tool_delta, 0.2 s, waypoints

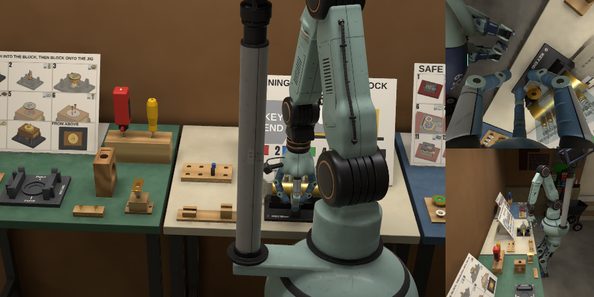R 192 1083 1496, 0 100 -9, 5 9 99, 30, tips 0 -25 147, 21 12 147, -18 10 145. Base. Camera 1163, 0 53 85, 100 -1 0

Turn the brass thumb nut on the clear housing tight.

R486501500500500500503t500500500i500500500m497502502 B500500500
